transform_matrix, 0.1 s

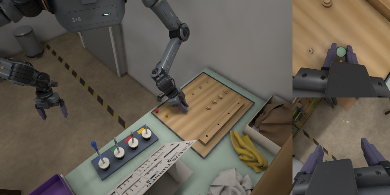R 303 -302 868, 25 -5 -97, -18 -98 0, 94. L 410 371 784, 34 51 -79, 83 -56 0, 24. Base. Camera 941 -3 1632, -61 17 -77, 30 95 -2
right matrix: 0.952 -0.175 0.250 0.303 -0.169 -0.984 -0.045 -0.302 0.254 0.001 -0.967 0.868; gripper: 0.094
left matrix: 0.439 0.830 0.343 0.410 0.654 -0.557 0.512 0.371 0.616 -0.001 -0.788 0.784; gripper: 0.024
base: 0.000 0.000 0.000

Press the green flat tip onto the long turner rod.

right matrix: 0.952 -0.175 0.250 0.303 -0.169 -0.985 -0.045 -0.301 0.254 0.000 -0.967 0.868
left matrix: 0.439 0.830 0.345 0.412 0.653 -0.558 0.512 0.368 0.617 0.000 -0.787 0.803; gripper: 0.000
